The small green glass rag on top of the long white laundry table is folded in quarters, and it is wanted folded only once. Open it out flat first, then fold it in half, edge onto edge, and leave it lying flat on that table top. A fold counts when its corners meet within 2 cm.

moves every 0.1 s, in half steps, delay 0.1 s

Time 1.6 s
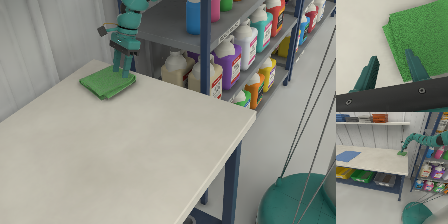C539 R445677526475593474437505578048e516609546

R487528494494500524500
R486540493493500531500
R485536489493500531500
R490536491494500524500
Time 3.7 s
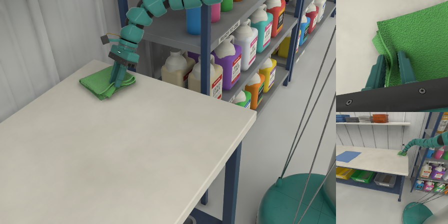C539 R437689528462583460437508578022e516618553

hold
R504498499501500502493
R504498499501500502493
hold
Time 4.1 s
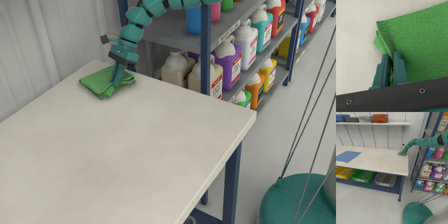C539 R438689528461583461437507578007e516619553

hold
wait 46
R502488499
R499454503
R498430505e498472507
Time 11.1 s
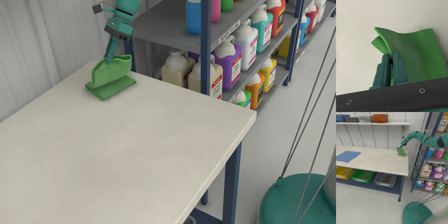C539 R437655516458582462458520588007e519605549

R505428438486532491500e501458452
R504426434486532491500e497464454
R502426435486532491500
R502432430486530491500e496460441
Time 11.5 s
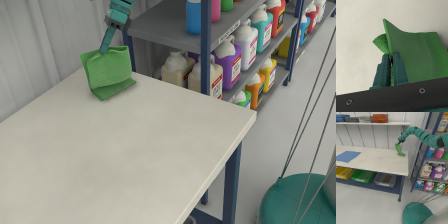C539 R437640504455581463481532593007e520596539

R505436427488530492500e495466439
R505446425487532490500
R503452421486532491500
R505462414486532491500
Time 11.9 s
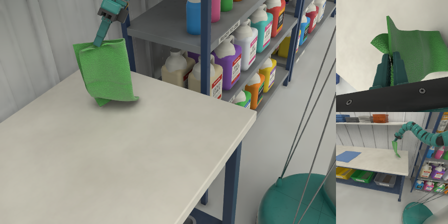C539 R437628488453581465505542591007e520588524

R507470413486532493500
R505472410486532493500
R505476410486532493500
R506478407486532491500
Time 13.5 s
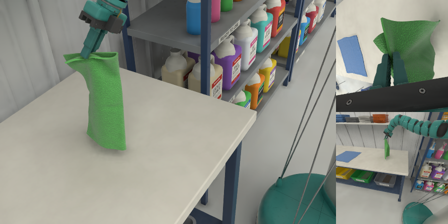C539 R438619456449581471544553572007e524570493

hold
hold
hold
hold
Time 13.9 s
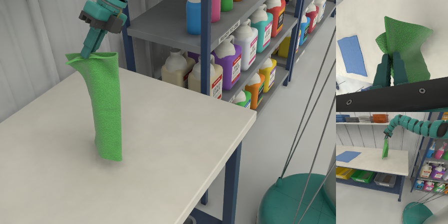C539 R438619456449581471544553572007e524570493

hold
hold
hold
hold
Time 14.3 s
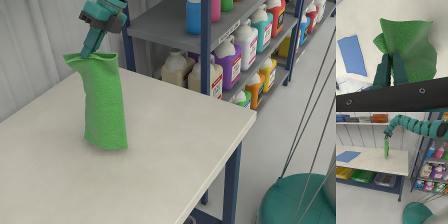C539 R438619456449581471544553572007e524570493

hold
hold
hold
hold
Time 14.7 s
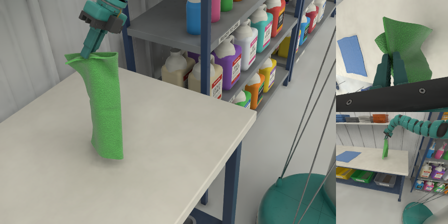C539 R438619456449581471544553572007e524570493

hold
hold
hold
hold
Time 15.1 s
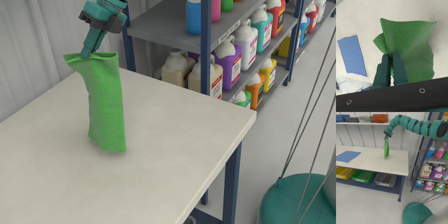C539 R438619456449581471544553572007e524570493

hold
hold
hold
hold
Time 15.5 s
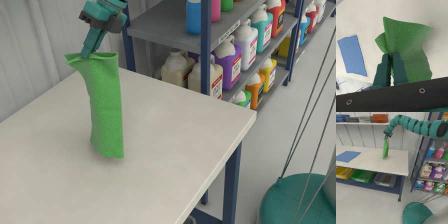C539 R438619456449581471544553572007e524570493

hold
hold
hold
hold
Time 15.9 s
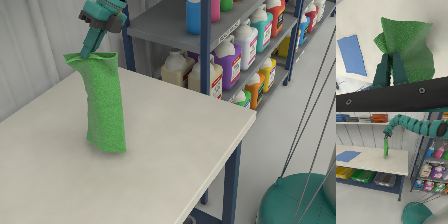C539 R438619456449581471544553572007e524570493

hold
hold
hold
hold
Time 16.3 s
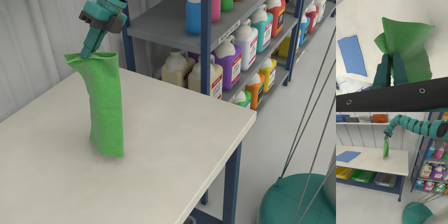C539 R438619456449581471544553572007e524570493

hold
hold
hold
hold
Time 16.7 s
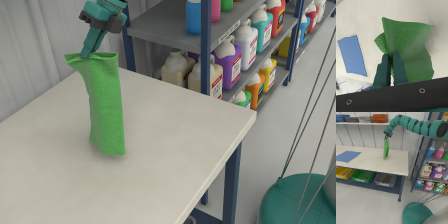C539 R438619456449581471544553572007e524570493

hold
hold
hold
hold
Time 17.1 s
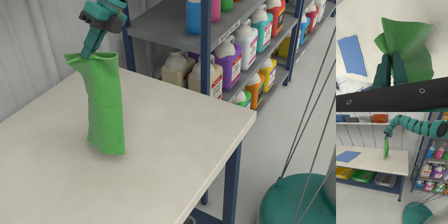C539 R438619456449581471544553572007e524570493

hold
hold
hold
hold
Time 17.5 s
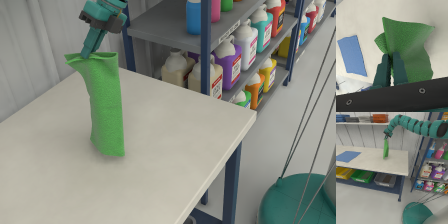C539 R438619456449581471544553572007e524570493

hold
hold
hold
R525518531503500492500
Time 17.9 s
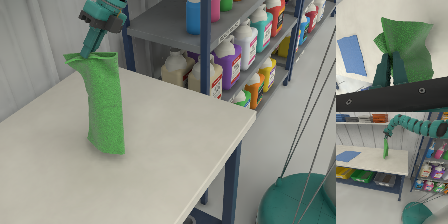C539 R438619456449581471544553572007e524570493

R548536563509500484500
R556548577510500481500
R554556571510500481500
R553566567512500480500
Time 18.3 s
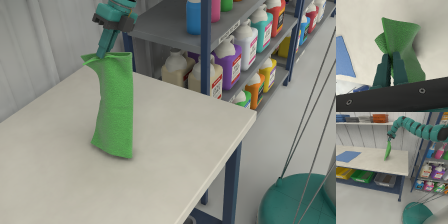C539 R448628470459588476549544575007e528577501

R548570561510500483500
R542564552509500486500
R537558545507500486500
R534554542507502486500e500538532
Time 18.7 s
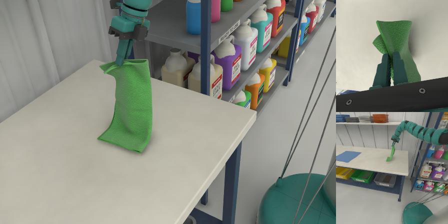C539 R457642481469593482553533578007e531583507

R535556544507500486500e492558555
R538566552509500486500e490568568
R541574555509500486500e486572574
R544578556509500486500e487576581
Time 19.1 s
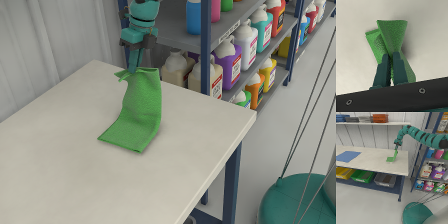C539 R464655492478597488557523579007e530596520

R546580555509500484500e488574573
R546578557508500482500e493564559
R544578556507500484500
R543576554507500484500
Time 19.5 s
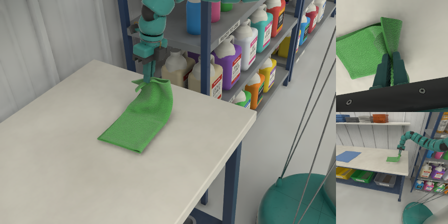C539 R473672503488599494558512580007e529610533

R541568550507500486500
R538558547507500486500
R535546544506500489500
R531538539505500491539
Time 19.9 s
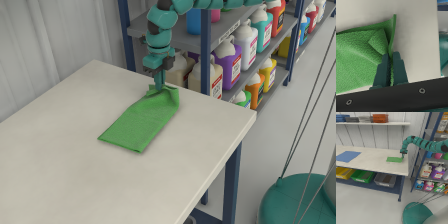C539 R481685514498600499559502581007e531617539

R523522525
R512508508
hold
hold
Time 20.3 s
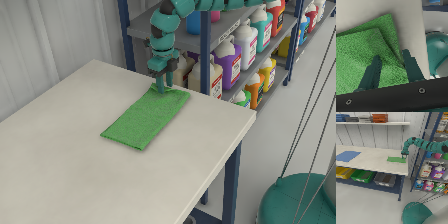C539 R483689517500600500559500581046e532619542

hold
R500494500
R484466504500496500500
R469436508500492500500
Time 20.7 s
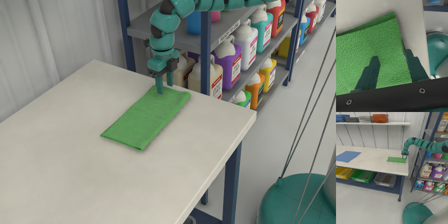C539 R482686518500600500558500581046e531617542

R471444507503482501500
R484472504503470501500
R493492503502464499500
R493496505502462499497
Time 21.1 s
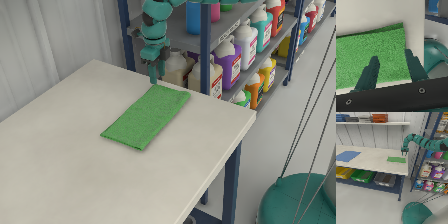C539 R477679519500600501542499591046e528612540

R493496503502462499500
R492496501503462501500
R492496501501462502500
R490496502501462502500
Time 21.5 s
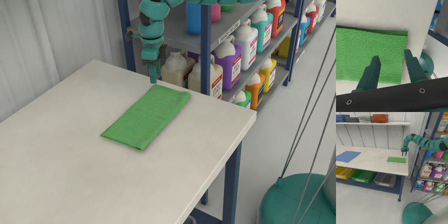C539 R475678520499600502514498599043e527612539

R490498502500462500500
R490498502502464499500
R491498504503464501500
R491498504503462501497
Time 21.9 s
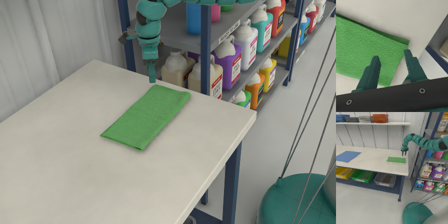C539 R472678521499600502487498599043e525612537

R491500504503462501500
R490500502501462502500
R490498502500462500500
R491498504502464499500
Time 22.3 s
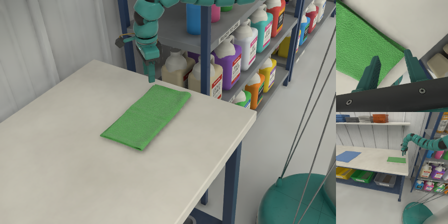C539 R469679522498600503459497591040e524612536

R490498502503464501500
R487496501501462502500
R487496501501462502500
R488496503501462502500
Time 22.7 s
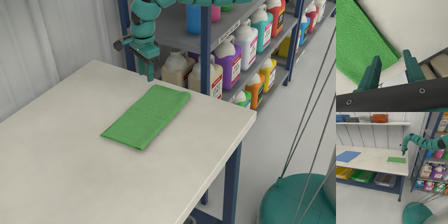C539 R467678522497600503436496577040e522611535

R490498502503462501500
R491500504503464501500
R496500500501476502500
hold
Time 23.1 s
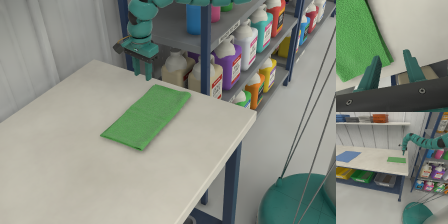C539 R464679523496600503419495559040e521611535

hold
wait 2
R502498499
R503498501
hold
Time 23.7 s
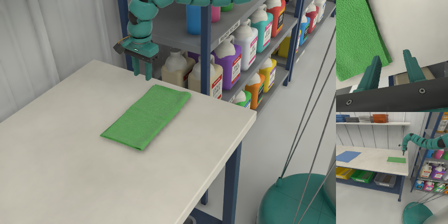C539 R464679523495600503419495559040e521612535

hold
hold
R525538492500490500500
R545572489500480500500
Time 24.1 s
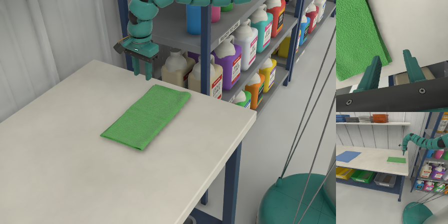C539 R466681523495600503418494557040e522614536

R539570491500484500500
R521544494500494500486
R512522493
R512506491500500500473
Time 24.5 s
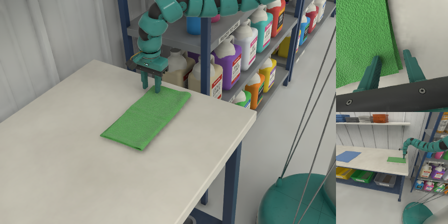C539 R471692522495600503414495551032e527622537

R513498490
R514498492500500500497
R510498494500500500494
hold
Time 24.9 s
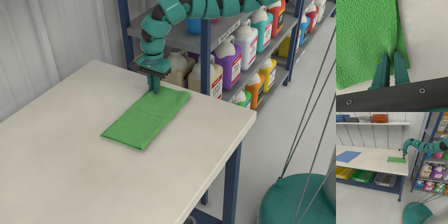C539 R473692520495600503414495551006e528623537

R502500499500500500507
R502500499500500500495
hold
hold
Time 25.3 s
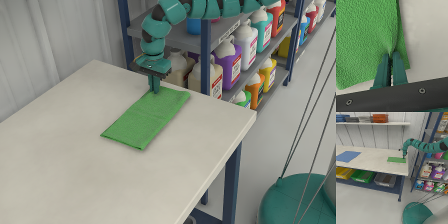C539 R473692520496600502414495551005e528623537

hold
R502494499
R504478499502500499500
R507458497504500499500
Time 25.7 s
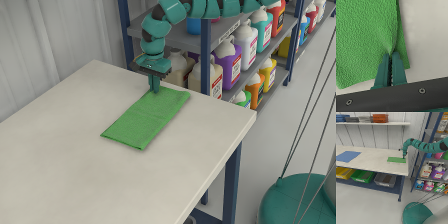C539 R474691520496600503414495551004e528622537

R514438492505500496500
R523428489507500491500
R537424479509500490500
R544430474509500490500
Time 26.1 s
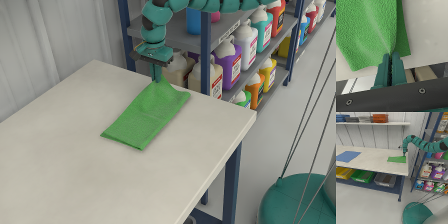C539 R478677518499600507414496550004e528617537

R531456481e505438485
Re504456488
R506492498
hold
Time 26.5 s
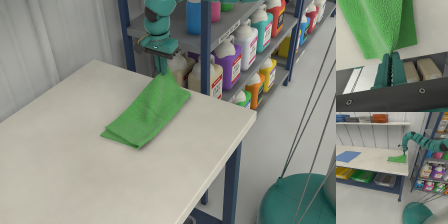C539 R482671516502600509414497550004e529609536

R503498497
hold
hold
R504500499
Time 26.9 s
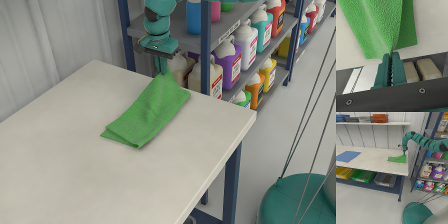C539 R482671516502600509413497550004e529609535

R506496498
R521484487493500505500
R542470475485500512500e521496569
R558466468482498514500
R576468459478498511500
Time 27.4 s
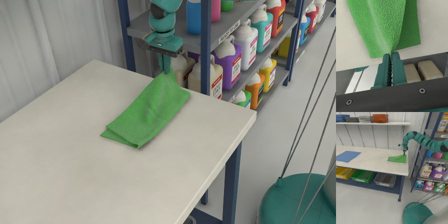C539 R487667512496600503414494550004e533608546

R590476449478500504500
R598490444483500496500
R597504442492500490500
R594522443499500487500e518516476
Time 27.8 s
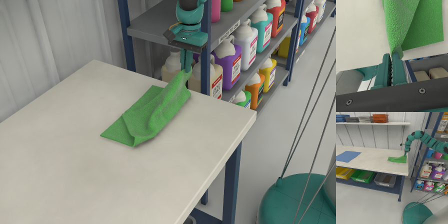C539 R506664502493599491414498550004e538611552

R591540447505500485500e518516463
R580560453511500485500e520528447
R565570463516500487500
R547568473518498491500
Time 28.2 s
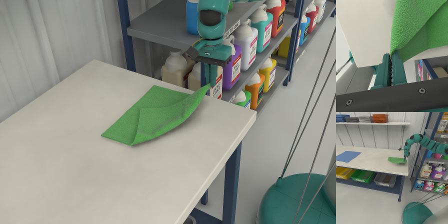C539 R523674492504600497414505550004e542617542

R529562482519498493500
R517558489519498493500
R510550494517500495534
R505528496512500497500
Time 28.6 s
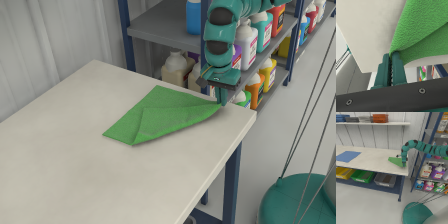C539 R528688489511599511414504550004e546624530

R502508499504500500500
hold
hold
hold
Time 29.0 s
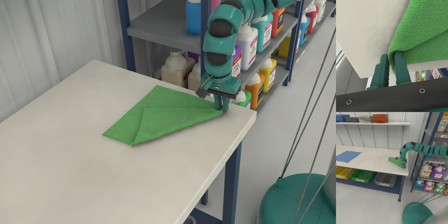C539 R529691489511598514414503550034e546624528

R501498497
hold
R497490499498500501500
R479458502488502507500
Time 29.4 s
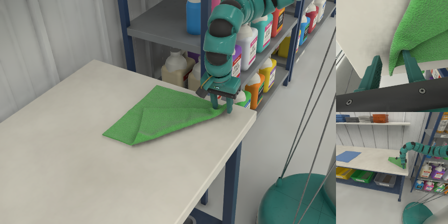C539 R528690489511599513414503550038e546624528

R459432505480508510500
R444448509486520508500
R435474509496530506500
R430492508504536505500
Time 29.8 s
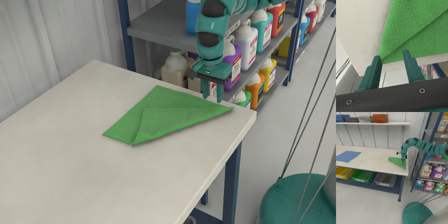C539 R517680490506600503421503561038e541618534

R428496509508536503500
R432496508513534501500
R436496508516532498500
R442496506513530499500
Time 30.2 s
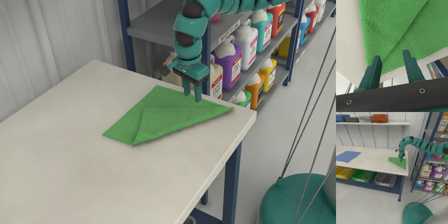C539 R502679492508599510438497578038e536614523

R443496508508530503500
R436496508502532510500
R431498510498534512500
R430498513496534512500
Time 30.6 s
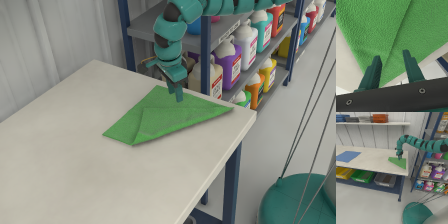C539 R488679494508599510458494591038e532608512

R428496509495534515500
R428496509495534515500
R435496511497532514500
R461496505497520510500
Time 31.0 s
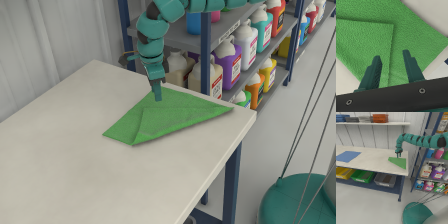C539 R474679496501600506482494598038e525601507

R487496501
hold
R503500501
hold
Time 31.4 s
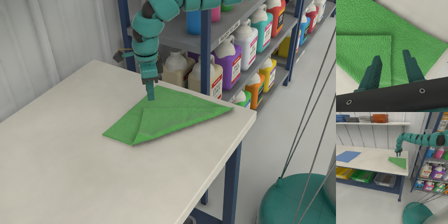C539 R472679496499600505485495599038e524600507

hold
R506526498500504500500
R509550494500506500500
R507550495500506500500
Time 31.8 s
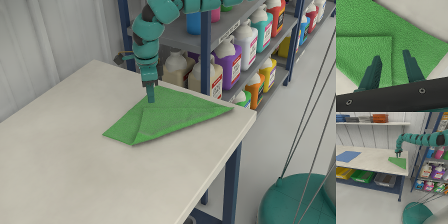C539 R472684496500600505487495599038e524602506

R502534495501506502500
R506530498
R505526496498500501487
R502516493
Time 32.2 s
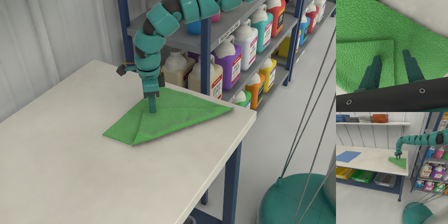C539 R473692495500600505490495599038e522605506

R501504487501500502474
R504498483
R506498483500500500500
R504498490
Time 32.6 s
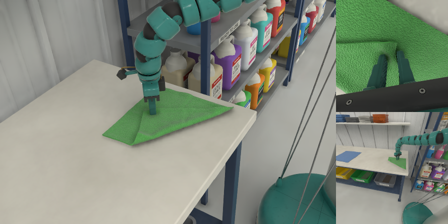C539 R473693492499600506490494599012e522605504

hold
hold
R503498501500500500494
R503498501500500500494
